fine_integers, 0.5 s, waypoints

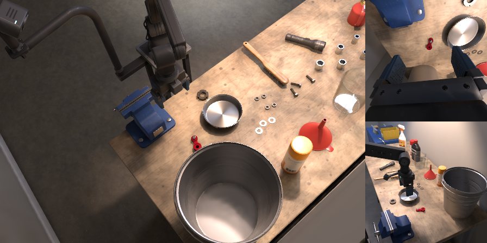R 372 -198 236, 0 0 -100, 0 100 0, 94. Camera 897 -462 1067, -44 24 -87, 62 78 -10
37246,-19753,23607,-6,31413,-4,9400

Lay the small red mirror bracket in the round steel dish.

38553,-19761,21120,-6,31413,-4,4901
